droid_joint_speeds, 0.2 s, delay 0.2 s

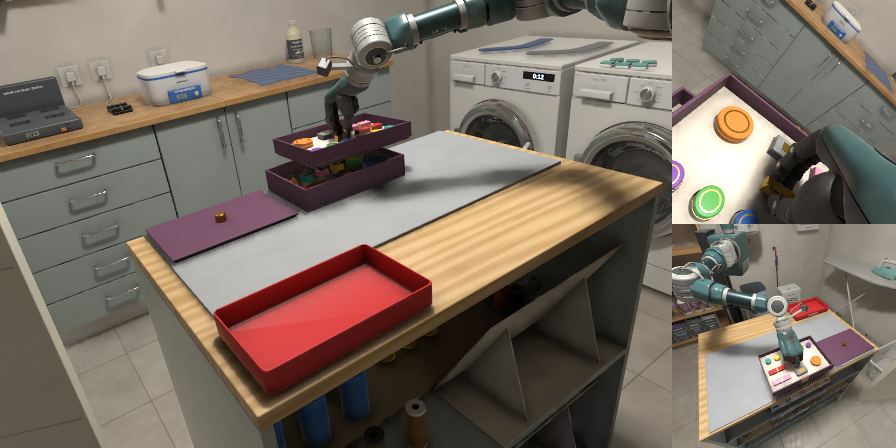R joints 94 89 -106 89 -126 62 -109, 470 -609 112, 0 -1 -100, 53 -85 0, 7, tips 15 37 124, 24 59 125, 7 59 126, -10 42 56, -22 42 51. Torso joints 725. Base. Camera 514 498 449, 0 -89 -45, -99 6 -10

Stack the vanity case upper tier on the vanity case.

[-0.05, -0.08, -0.02, 0.09, -0.19, 0.05, 0.22, 1.00, 0.000, 0.000, 0.000, 0.000, 0.000, 0.000, 0.000, 0.000, 0.000, 0.000, 0.000, 0.000, 0.000, 0.000, 0.000, 0.000, 0.000, 0.000, 0.00]
